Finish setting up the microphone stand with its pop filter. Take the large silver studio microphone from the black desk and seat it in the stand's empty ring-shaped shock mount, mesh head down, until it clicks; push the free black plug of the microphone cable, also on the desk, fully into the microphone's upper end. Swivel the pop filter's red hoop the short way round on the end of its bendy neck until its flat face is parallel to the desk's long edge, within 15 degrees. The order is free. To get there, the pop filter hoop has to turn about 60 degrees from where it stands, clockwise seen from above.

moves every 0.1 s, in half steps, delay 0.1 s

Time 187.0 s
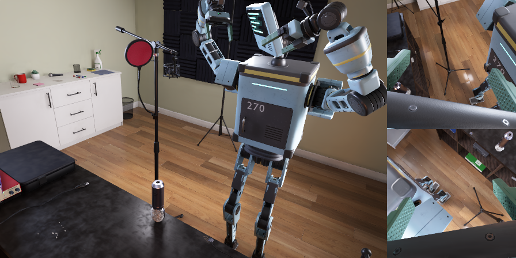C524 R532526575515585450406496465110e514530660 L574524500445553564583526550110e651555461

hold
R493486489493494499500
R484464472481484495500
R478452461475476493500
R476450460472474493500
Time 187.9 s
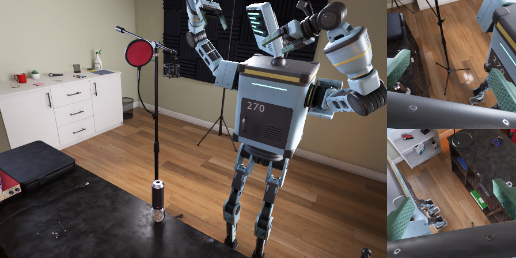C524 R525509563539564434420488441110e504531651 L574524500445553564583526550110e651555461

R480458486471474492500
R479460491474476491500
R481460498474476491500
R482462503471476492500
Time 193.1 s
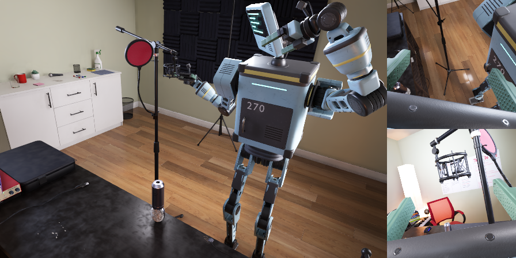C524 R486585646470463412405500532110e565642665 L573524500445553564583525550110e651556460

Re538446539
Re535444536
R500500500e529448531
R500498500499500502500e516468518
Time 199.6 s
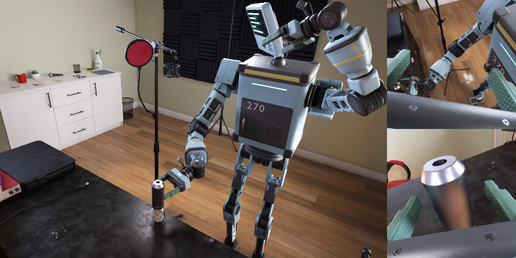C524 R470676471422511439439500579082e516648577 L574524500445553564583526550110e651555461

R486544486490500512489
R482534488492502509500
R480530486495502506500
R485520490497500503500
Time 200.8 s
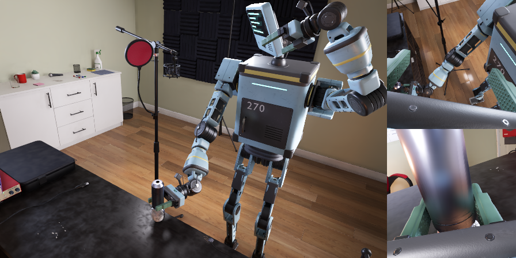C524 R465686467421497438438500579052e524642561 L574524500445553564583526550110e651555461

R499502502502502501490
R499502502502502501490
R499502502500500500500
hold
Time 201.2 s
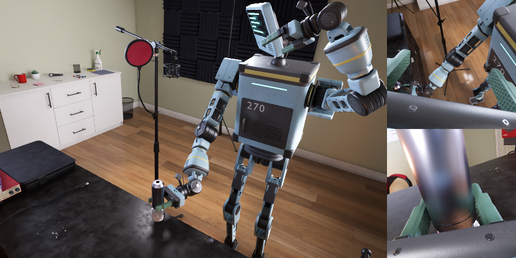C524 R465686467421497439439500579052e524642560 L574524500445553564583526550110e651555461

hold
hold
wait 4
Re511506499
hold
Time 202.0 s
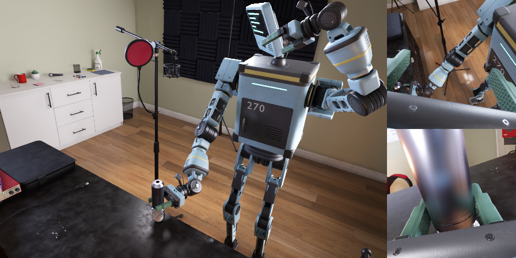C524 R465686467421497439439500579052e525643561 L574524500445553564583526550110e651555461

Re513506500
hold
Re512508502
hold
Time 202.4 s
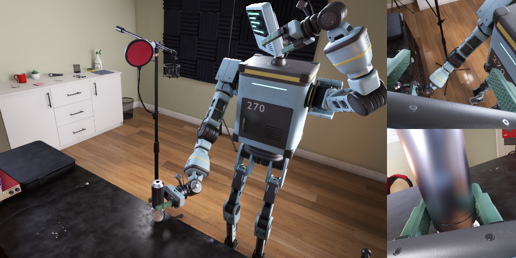C524 R465686467421497439439500579052e527644561 L574524500445553564583526550110e651555461

hold
hold
R496494505498496490500 L481512520506498502500
R491482511493490484500 L463524542512496504500
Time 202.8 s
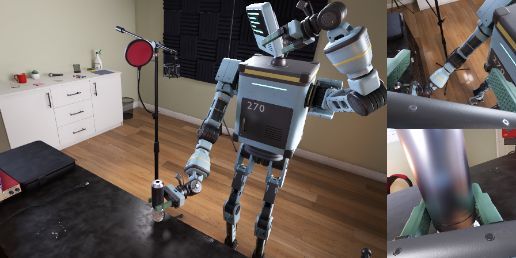C524 R465686467421497438438501579052e526646564 L573524500444553564583526550110e650556460

R489466514490486481500e481538577 L452532556513496506500
R491452521488484480500 L447532562516494508500
R498450532486480479500 L443538567519494508500
R503446541487474481500 L439540569519494508500
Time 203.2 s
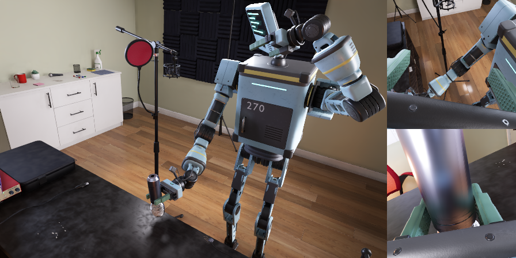C524 R463680471428505430432517571052e523654582 L562531513439542567579523556110e646564459

R505440548487472484500 L439540569519494508500
R510438557489470488500 L439540569521494509500
R516438562489468491500 L440540567521494509500
R521438569489466494500 L440538567518494510500
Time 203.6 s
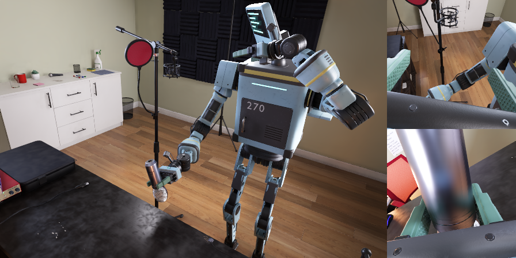C524 R464670481443507418423529556052e517655599 L550539526435530570576520562110e640569459

R522438575493468496500 L439538569518494510500e461512510
R522442580494472498500 L439538566519494508500
R521444582494474501500 L440538564519492508500
R518446582492480504500 L441538566519492508500
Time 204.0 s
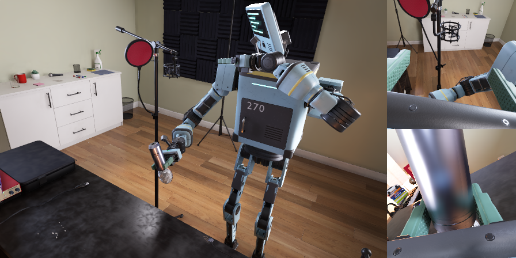C524 R470656499467503406412535532052e504645628 L535548543429514569571514569110e628572463

R515450579493486505500 L444536563519494508500
R510460573496492507500 L451534553516496508500
R505464563496496507500 L458528546513496506500
R504468562499500507500 L457526543513494506500
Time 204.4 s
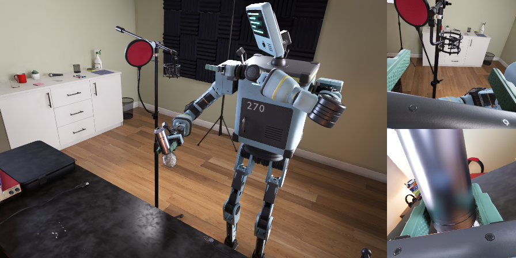C524 R473646514476499403408533523052e507642641 L525555555427502568568510573110e620572467

R502464574500506510500 L448530551516492508500e420640566
R498460588499512514500 L441534560518492510500e424644587
R494460596500518518500 L440536564519492508500e435628602
R493464587502518517500 L446534560518494507500e453602599
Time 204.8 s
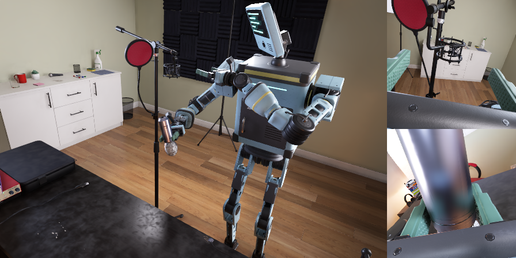C524 R474637533472496404407524526052e518636659 L512563568424489564564503577110e601605486

R494480552501512511500 L469520534511496506500e476558561
R495494516 L491506508
R494500501500504500500
hold
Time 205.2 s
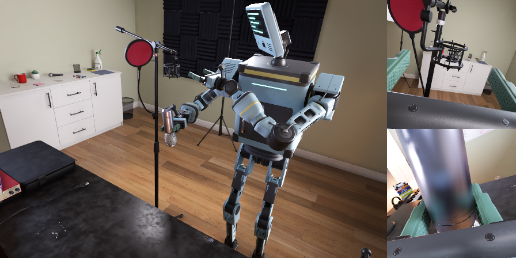C524 R473633542466495406407517533052e523635664 L506567575423483561562500579110e598612494

hold
L502500501
R500500500
hold
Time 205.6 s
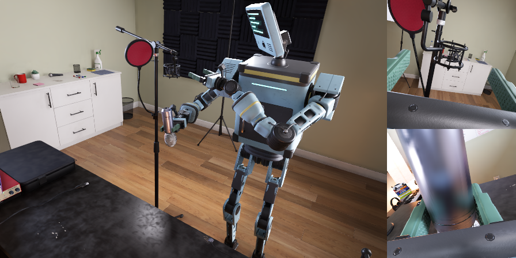C524 R473634542465495406407517534052e523634664 L506567575423483561562500579110e598612494

L501502498
hold
hold
hold
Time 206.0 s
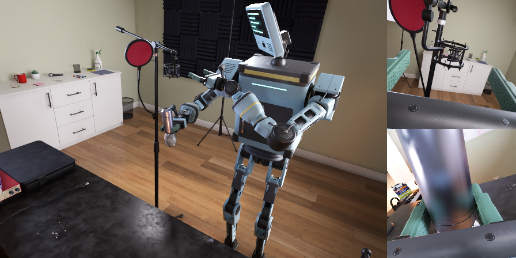C524 R473634542465495406407517534052e523634664 L506567575422483561562500579110e598612493

R505486545500500503500
R506474590502500507500
R507468609504498511500
R501464607504498511500
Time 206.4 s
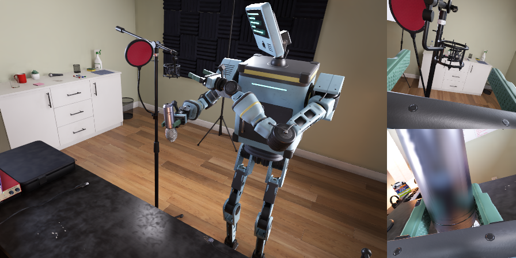C524 R474629557466496406407513533052e537633672 L506567575422483561562500579110e598612493

R493464603502498510500
R492462602502498510500 L498500499
R491458603504498508500
R489452602504496508500
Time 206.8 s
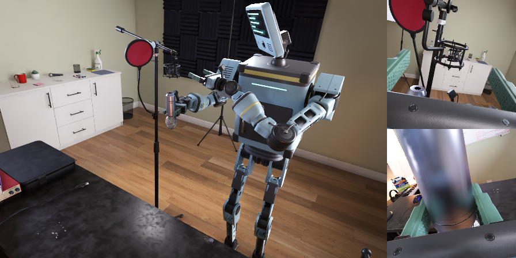C524 R473622577468496405406506532052e550631675 L506567574422483561562500579110e598612493

R489446596502496507500
R489446586502496507500
R494464552
R496486517
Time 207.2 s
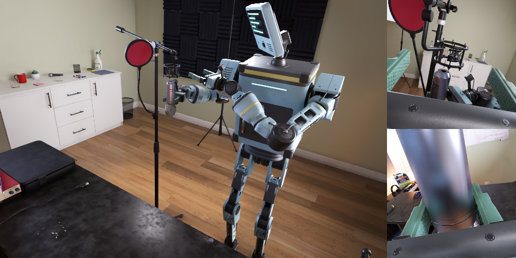C524 R470612596470497405404500530052e556626679 L506567575422483561562500579110e598612493

hold
hold
R503480503499500502500
R506462505
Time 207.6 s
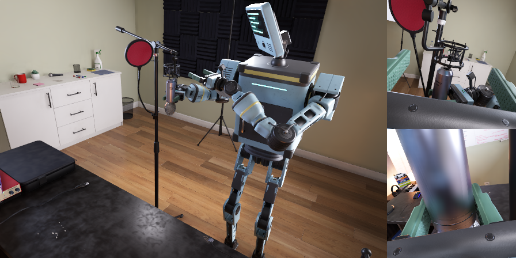C524 R470611597471496405404500529052e557626679 L506567575422483561562500579110e598612493

R505456504
R502458501500498500500
R501470498500486500500
R507484498500474500500
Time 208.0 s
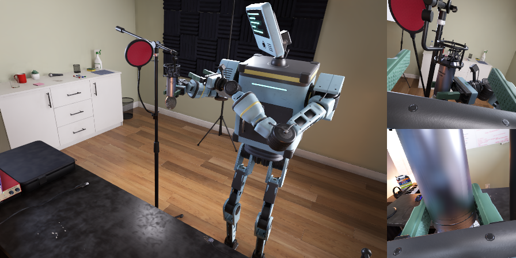C524 R471602598475496403403500525052e553622681 L506567575422483561562500579110e598612493

R506492499499470502500e455494502
R507492501500470500500e453492501
R508492499500470500500e453492498
R508494499500470500500
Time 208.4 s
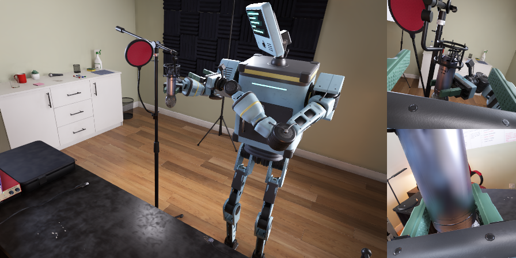C524 R472600598495496400400500505052e546621681 L506567575422483561562500579110e598612494

R507494501500470500500
R506492502500472500500 L502498501500500500500
R504492501500482500500
hold
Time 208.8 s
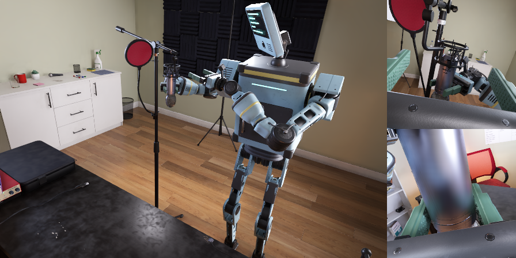C524 R474600598517497401401499483052e535619680 L506567575422483561562500579110e598612494

hold
hold
R497492500498514499500
R494490498498528499500
R493488499498534499500
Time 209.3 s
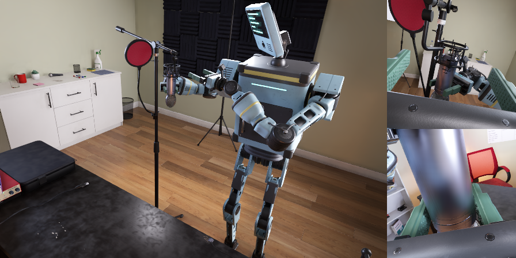C524 R473600598511497401401499489052e539620680 L506567575422483561562500579110e598612494

R493488499498534499500
R493488499497534500500
R494488501500532500500
R495494503500532500500e545512498
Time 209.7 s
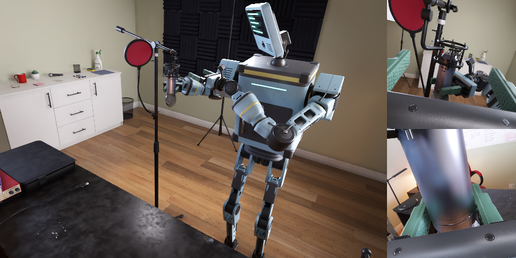C524 R471599597489496401401500511052e547621681 L506567575422483561562500579110e598612494

R493496505500528500500
R499492502497508500500
R504492501500482500500
R507488501500470500500 L500498500
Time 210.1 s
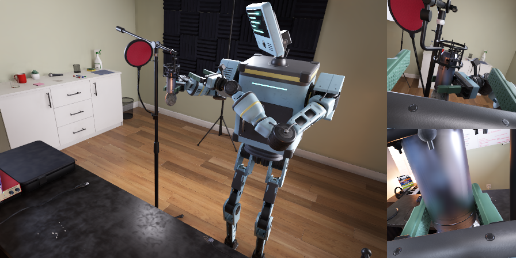C524 R471597597475496403403500525052e550622681 L506567574422483561562500579110e598612494

R509486502497466500500
R510486503498466499500
R510486503500466500500
R510486503499466502500
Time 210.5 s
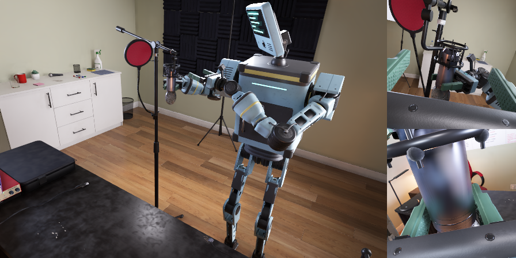C524 R472595597496496400400500504052e542621681 L506567574422483561562500579110e598612494

R509486502499470502500
R506490502499482502500
hold
R503494503498498499500
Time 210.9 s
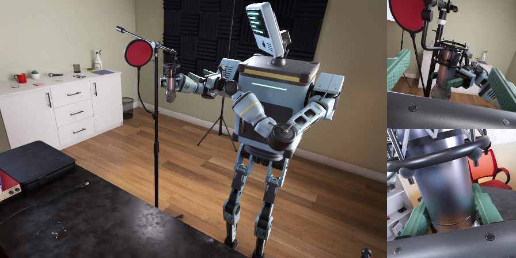C524 R473593597516497401401499484052e533619679 L506567574422483561562500579110e598612494

hold
hold
R497494500499514502500
R494492501499528502500
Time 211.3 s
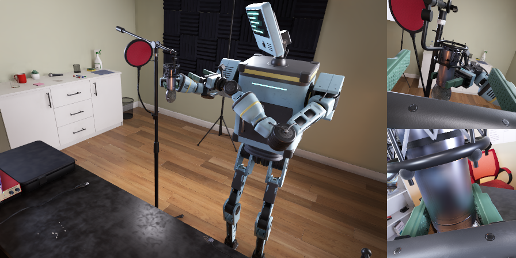C524 R474593597516497401401500484052e534620679 L506567574422483561562500579110e598612494

R494492501498534499500
R492492501498534499500 L502500501
R490492502497534500500
R490492502497534500500
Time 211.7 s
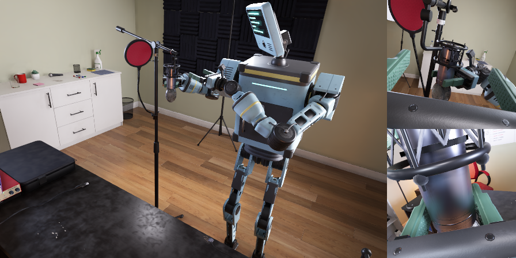C524 R472592597496497400400500504052e541621681 L506567574422483561562500579110e598612494

R490492502500534500500
R492492501500530500500
R497494500498508499500e506514492
R503494500497486500500
